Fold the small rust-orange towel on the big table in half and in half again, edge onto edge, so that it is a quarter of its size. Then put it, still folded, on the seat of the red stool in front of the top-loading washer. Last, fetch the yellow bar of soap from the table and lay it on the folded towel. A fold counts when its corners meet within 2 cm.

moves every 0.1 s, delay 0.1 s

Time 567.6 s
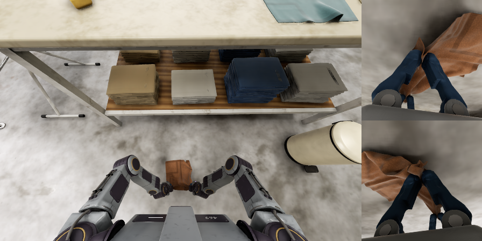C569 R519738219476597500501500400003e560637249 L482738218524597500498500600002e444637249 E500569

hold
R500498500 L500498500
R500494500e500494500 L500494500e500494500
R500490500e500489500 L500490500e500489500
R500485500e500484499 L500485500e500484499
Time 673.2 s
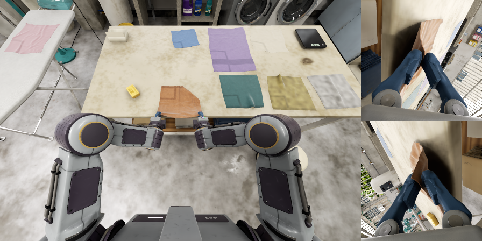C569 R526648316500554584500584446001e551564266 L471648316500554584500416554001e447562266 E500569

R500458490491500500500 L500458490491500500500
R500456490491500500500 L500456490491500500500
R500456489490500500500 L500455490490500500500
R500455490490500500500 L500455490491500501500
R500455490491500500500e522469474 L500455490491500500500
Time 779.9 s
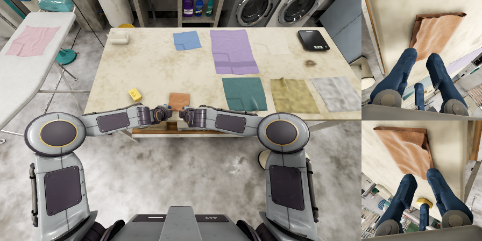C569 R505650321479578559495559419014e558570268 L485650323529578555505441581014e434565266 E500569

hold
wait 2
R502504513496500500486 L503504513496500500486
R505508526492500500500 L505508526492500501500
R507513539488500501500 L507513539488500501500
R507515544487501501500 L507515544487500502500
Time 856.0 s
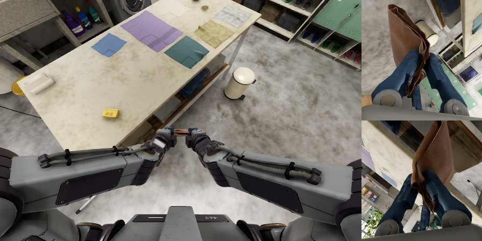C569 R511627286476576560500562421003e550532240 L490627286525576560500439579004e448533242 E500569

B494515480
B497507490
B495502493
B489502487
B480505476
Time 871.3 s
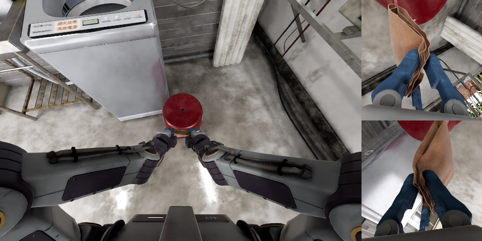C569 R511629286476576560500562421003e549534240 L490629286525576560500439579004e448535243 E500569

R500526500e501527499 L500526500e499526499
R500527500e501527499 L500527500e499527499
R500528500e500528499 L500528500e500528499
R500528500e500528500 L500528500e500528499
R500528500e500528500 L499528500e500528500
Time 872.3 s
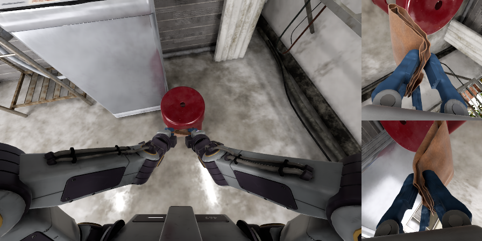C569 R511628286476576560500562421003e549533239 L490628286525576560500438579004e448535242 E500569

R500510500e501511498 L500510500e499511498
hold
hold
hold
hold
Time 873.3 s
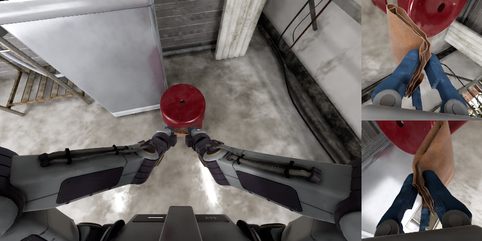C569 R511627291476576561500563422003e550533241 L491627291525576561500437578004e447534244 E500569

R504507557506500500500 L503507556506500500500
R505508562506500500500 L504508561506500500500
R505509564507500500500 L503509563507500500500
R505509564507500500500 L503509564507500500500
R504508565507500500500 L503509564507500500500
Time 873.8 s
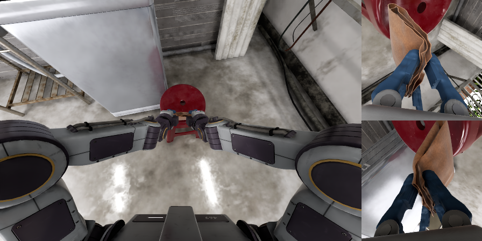C569 R512631313476571566500568427003e551542252 L492631313524571566500432573004e449544254 E500569

R504508566507500501500 L503508565507500500500
R505508566507499501500 L503508565507500500500
R505509565507499500500 L503509564507500500500e509539523
R505509564508499500500 L503510564508500500500e510543522
R503512563509500500500 L502512563509500500500e512549521
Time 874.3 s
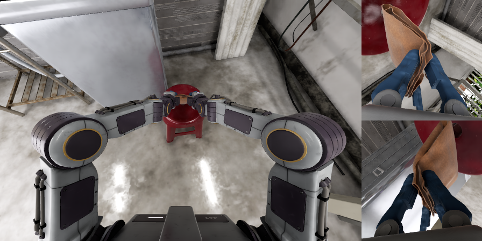C569 R514634340476565572500574433003e550556263 L494634340524565572500426567004e453558264 E500569

R502515561510500500500 L501515561510500500500e514554518
R501517556510500500500 L500517556510500500500e514558514
R501517550509500500500 L500517550509499500500
R501515541508500500500 L500515541508499500500
R501513532507500500500 L500513531507500500500
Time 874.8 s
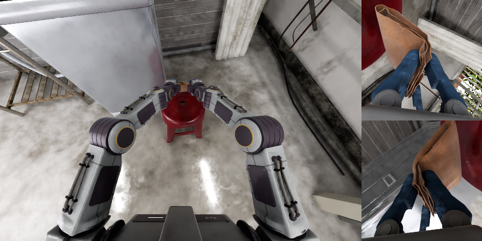C569 R515641364475556579500582443003e546579270 L494641364524556580500418557004e459582269 E500569

R500512516 L500513515
R500514501 L499515500502500500500
R500518488500501501500 L500519489
R500522481 L500522482499500500500
R501524477498500500500 L500524478
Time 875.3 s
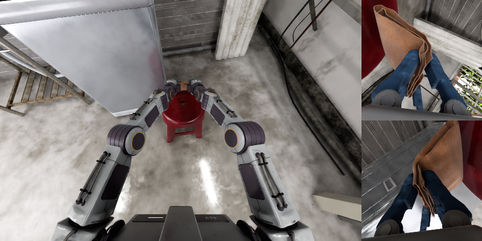C569 R515647364476553581500583445003e545586270 L494647364524553581500416555003e460590269 E500569

R500525475 L500525475498500500500
R500524474e506495501 L499525473
R500524473499500500500 L499525472498500500500
R500524473 L500524472
R501524472498500500500 L500523472498500500500
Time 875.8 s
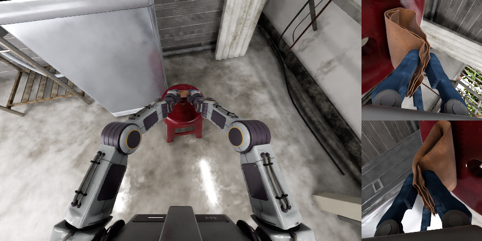C569 R515657353476555580500583444003e547584270 L494657353524555580500417557004e458586270 E500569

R500523472 L500522472e495500502
R500521472498500500500 L499521472e496499501
R500519473 L500520474499500500500e496502501
R500517476 L500517476499500500500
R501516479499500500500 L500516479
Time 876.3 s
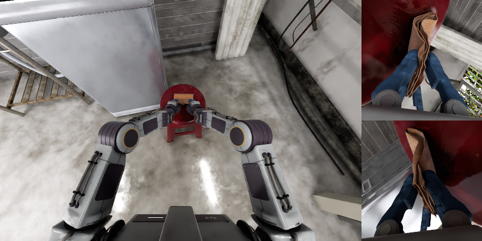C569 R515666342476556579500581442003e548584270 L494666342524556579500418558003e457586270 E500569

R501512484499500500500 L500511483499500500500
R500507489 L500507490
L500504495
R500501498
hold
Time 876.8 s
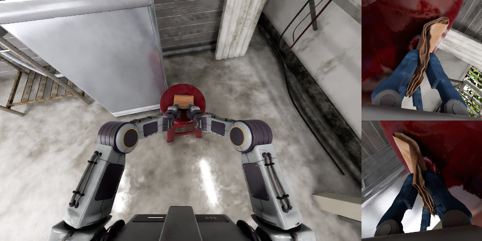C569 R515669337476557578500581441003e548584270 L494669337524557579500419558003e457586270 E500569

hold
hold
hold
hold
hold
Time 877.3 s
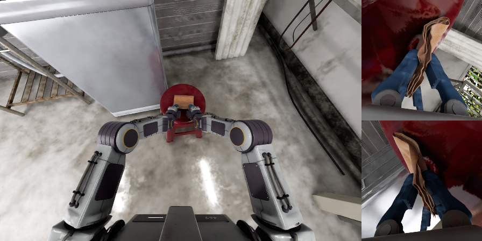C569 R515669337476557578500581441003e548584270 L494669337524557579500419558003e457586270 E500569

hold
hold
hold
hold
hold
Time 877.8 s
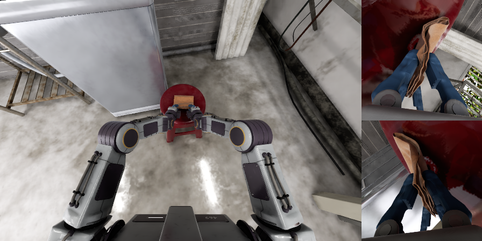C569 R515669338476557578500581441003e547584270 L494669337524557579500419558003e457586270 E500569

hold
R500502500 L499501500
R500504499502500500500 L499504499501500500500
R500506498 L499506498502500500500
R500506498503500500500 L500507497503500500500
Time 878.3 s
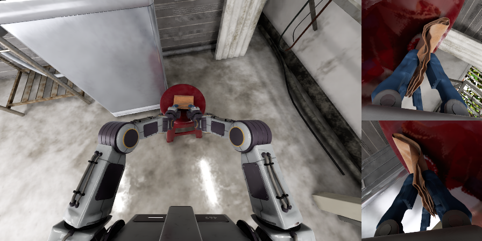C569 R515670337475556579500582442003e547585270 L494670337524556579500418558003e457587270 E500569

R501506498 L500506498
R501506499 L500506499
R501507499 L500507500
R500507500 L500507500
R500506500 L499506500
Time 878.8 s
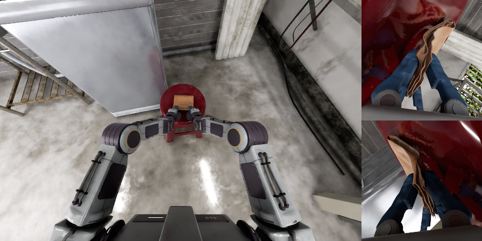C569 R515673337475555580500583444003e547587270 L494673337524554580500417556003e458589270 E500569

R500506500 L499506500
R500506500 L499506500
R500500500 L500500500
hold
hold
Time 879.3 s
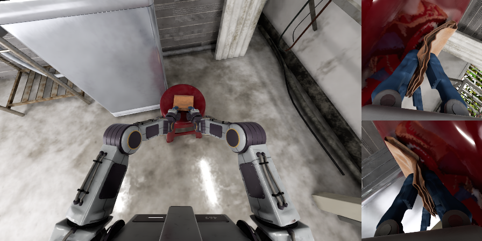C569 R515673337475555580500583444003e546588270 L494673337524555580500417556003e458590270 E500569

hold
hold
hold
hold
hold
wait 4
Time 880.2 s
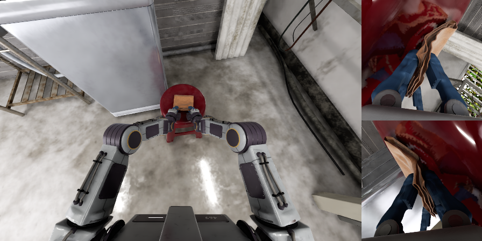C569 R515673337475555580500583444003e546588270 L494673337524554580500417556003e458590270 E500569

hold
hold
hold
hold
hold
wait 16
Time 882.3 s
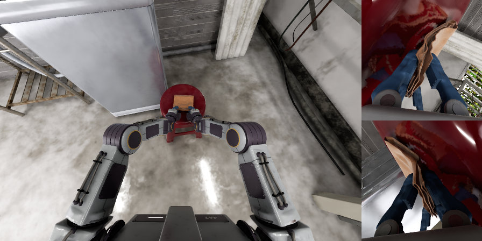C569 R515673337475555580500583444003e546588270 L494673337524554580500417556003e458590270 E500569

hold
hold
hold
hold
hold
hold
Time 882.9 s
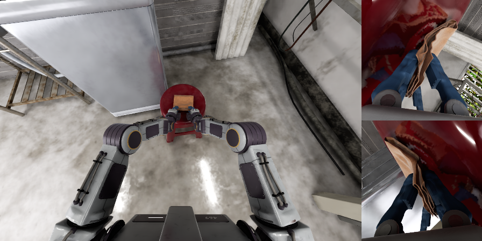C569 R515673337475555580500583444003e546588270 L494673337524554580500417556003e458590270 E500569

hold
hold
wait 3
R501499500 L499499500
R501497500500500500514 L499497500500500500515
R501495500501500500511 L499495500500499500511
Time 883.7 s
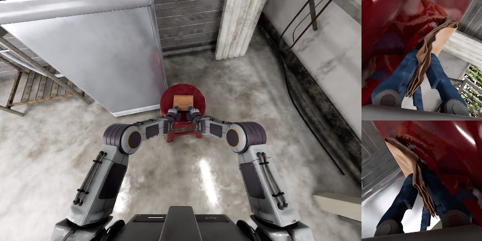C569 R515673337475555580500583444004e547588270 L494673337524554580500417556003e458590270 E500569

R501494500 L500494500
L501495500500500500500
R500498499 L501498499
R500499495 L500499495
R500499490 L500500490
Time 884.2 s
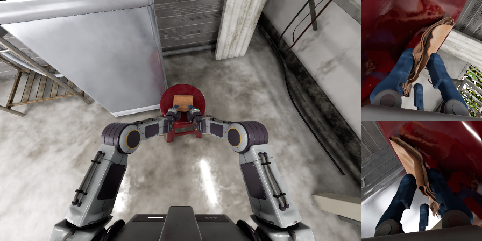C569 R515671336475554581500583444014e547586270 L494671336524555580500417556014e458588270 E500569

R500499484 L500499484
R500499480 L500500480
R500497478498501499500 L500497478499500500500
R500495479496501500500 L500495479497500500500
R499490482493500500500 L501490482493500500500
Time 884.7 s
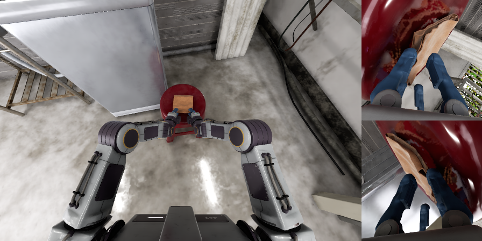C569 R515670329476555580500582443014e547582270 L494670329524555580500418557014e457584270 E500569

R500487486490500500500 L500487487489500500500
R499485491488500500500 L501485491488500500500
R500487494488500500500 L500487493488500500500
R499490496 L500490496e493487499
L500495498e496495500
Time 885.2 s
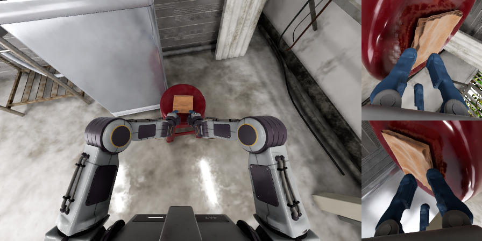C569 R515665324476566571500573432014e549573269 L494665324524566571500427568014e455575269 E500569

R500498498498500500500 L500499499498500500500e496498500
R500500500
hold
hold
R503489494496500500516e508487497 L497488494496500500516
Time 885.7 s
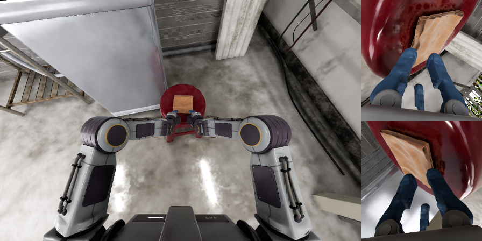C569 R515665324476567570500572431014e549572269 L494665324524567570500428569014e454575269 E500569

R507476487492500500500 L493476487492500500500
R512461480487500500500 L487461480487499500500
R517454476483500499515 L483454476484497500517
R521454474482500498500 L478453476484492498500
R525459474483500497503 L474458478485487497505
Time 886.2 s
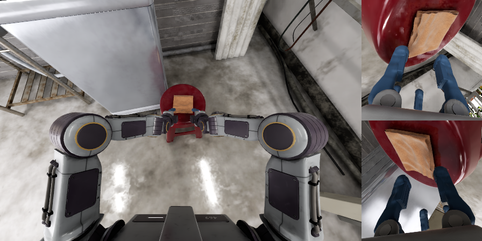C569 R521649316477579556500558418033e556556263 L488649316522578558495441581037e447559264 E500569

R527465475485501496500 L470465481487483496500
R528470477486501495500 L469469484489480495505
R529472478486502495500 L468472486490479495500e475478482
R529473479487502495505 L468473486491478495506e475480481
R529473479487502495500 L469473486491479495500
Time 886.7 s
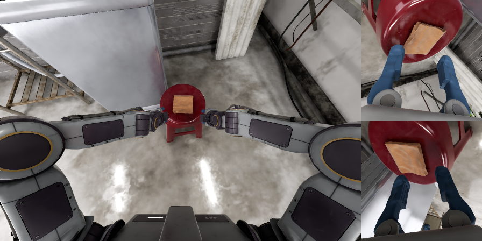C569 R531638307482589542501543410039e564542252 L477638310514585551472454584048e436547256 E500569

R529474479487501495503 L469473486491479496506
R529474479487501495500 L469473486491479496500
R529474479487501495500 L469473486490478496505
R529473479487502495500 L469473486490478495500
R528473479487502495504e510487477 L469473485490478495506
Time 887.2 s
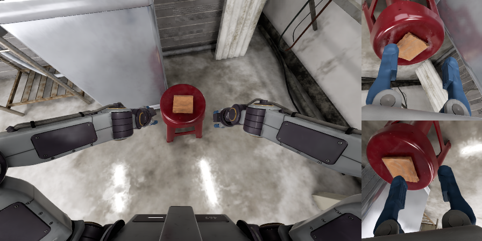C569 R544626298490596525502525403043e569534241 L463625303505591542442468575060e427540247 E500569

R529473479487502495500 L469473485491478495500
R528473479487501495503 L469473485491479495506
R529473479487501495500 L469474486491479495500
R528473479487502495500 L470474486490479495504
R526475481488502495500 L472476487491480496500
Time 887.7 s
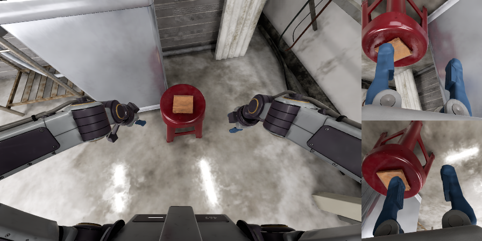C569 R555615289496600508501508400048e572530232 L450614297501595531421482558072e419536237 E500569

R523478483489502495500 L476479488492483497500
R515486488 L484486492494488498500
R508492494
L497497499
hold
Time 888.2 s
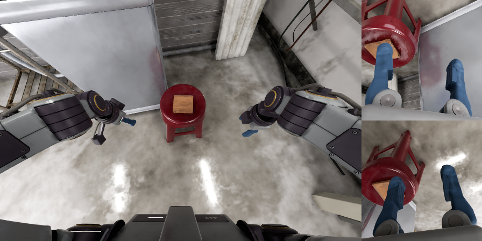C569 R560610285500600500500500400048e570528228 L445610295500597525413488548072e417535233 E500569

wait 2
R500499500 L499499500
R500496500e501497500 L500496500e497498501
R500491500e501492500 L500491500e497493501
R500486500e501486501 L500486500e498487501
R500481500e501480501 L500481500e499480500
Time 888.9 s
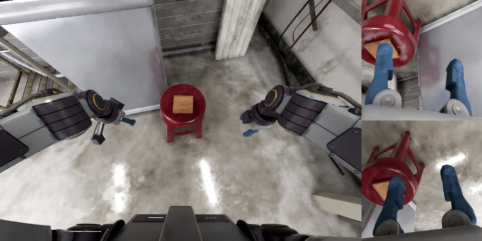C569 R560609285500600500500500400048e570527228 L445610295500597525413487548072e416535233 E500569

R500476500e500476500 L500476500e500475500
R500471500e500473499 L500470500e500472499
R500467500e499471497 L500467500e501471498
R500467500e499471498 L500467500e501471498
R500470500e499472499 L500470500e500472499
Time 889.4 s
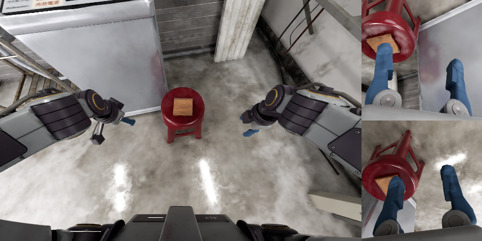C569 R560608285500600500500500400048e570527227 L445608295500597525413487548072e416534233 E500569

R501472500e500473500 L500472500e500472500
R500473500e500473500 L500473500e500473500
R500474500e500473500 L500474500e500473500
R500473500e500473500 L500473500e500473500
R500474500e500473500 L500474500e500473500
